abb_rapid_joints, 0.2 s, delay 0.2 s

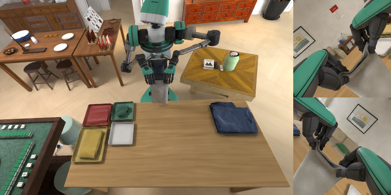R joints 32 21 -25 129 20 -79 20, 499 -52 297, 40 18 -90, 82 37 44, 2, tips 16 40 126, 22 59 127, 4 54 127, -12 47 122, -27 49 109. L joints 108 54 -104 128 33 -50 77, 507 51 299, 40 -18 -90, -82 37 -44, 0, tips 16 -33 125, 24 -48 125, 4 -48 126, -13 -47 121, -28 -49 109. Torso joints 291. Base. Camera 1277 -18 1108, -61 -8 -79, -1 100 -9
T_ROB_R: MoveAbsJ [31.7,21.2,-25.4,129.5,20.2,-79.1,19.5], vmax, fine, tool0;
T_ROB_R: g_MoveTo 1.7;
T_ROB_R: Set_thumb [15.8,39.5,126.3];
T_ROB_R: Set_index [21.8,58.6,127.0];
T_ROB_R: Set_middle [3.5,53.9,127.3];
T_ROB_R: Set_ring [-12.4,47.5,122.0];
T_ROB_R: Set_little [-27.4,49.0,109.3];
T_ROB_L: MoveAbsJ [107.8,53.7,-104.3,127.8,33.1,-50.1,76.5], vmax, fine, tool0;
T_ROB_L: g_MoveTo 0.4;
T_ROB_L: Set_thumb [16.1,-32.7,125.1];
T_ROB_L: Set_index [24.4,-48.1,125.0];
T_ROB_L: Set_middle [3.9,-48.0,126.1];
T_ROB_L: Set_ring [-12.7,-46.6,121.2];
T_ROB_L: Set_little [-28.0,-49.0,109.1];
Set_torso [290.8];
Set_base [0.0,0.0,0.0];

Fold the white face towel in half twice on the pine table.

T_ROB_R: MoveAbsJ [31.7,21.2,-25.4,129.5,20.2,-79.2,19.5], vmax, fine, tool0;
T_ROB_R: g_MoveTo 0.0;
T_ROB_R: Set_thumb [15.9,57.4,121.4];
T_ROB_R: Set_index [20.8,48.3,123.8];
T_ROB_R: Set_middle [4.6,46.4,123.3];
T_ROB_R: Set_ring [-12.4,47.3,121.9];
T_ROB_R: Set_little [-27.5,48.9,109.3];
T_ROB_L: MoveAbsJ [107.8,53.7,-104.3,127.8,33.2,-50.1,76.4], vmax, fine, tool0;
T_ROB_L: g_MoveTo 0.0;
T_ROB_L: Set_thumb [16.9,-55.7,116.7];
T_ROB_L: Set_index [20.1,-36.6,120.4];
T_ROB_L: Set_middle [4.8,-42.1,122.1];
T_ROB_L: Set_ring [-12.7,-46.4,121.1];
T_ROB_L: Set_little [-27.9,-49.0,109.1];
Set_base [0.1,0.0,0.0];
